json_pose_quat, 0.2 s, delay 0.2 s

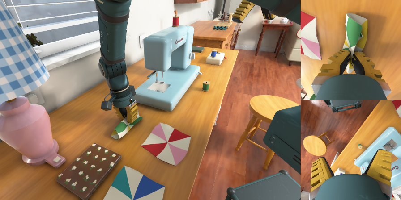R 464 21 314, 0 0 -100, 0 100 0, 87. L 452 475 27, -12 -11 -99, 71 68 -17, 1. Camera -21 513 402, 81 -21 -54, -28 -96 -4
{"right": {"position": [0.464, 0.021, 0.314], "rotation": [0.000, 0.000, -1.000, 0.000], "gripper": 0.087}, "left": {"position": [0.452, 0.475, 0.027], "rotation": [0.034, -0.392, -0.916, 0.077], "gripper": 0.001}}

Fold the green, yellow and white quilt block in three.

{"left": {"position": [0.452, 0.474, 0.027]}}
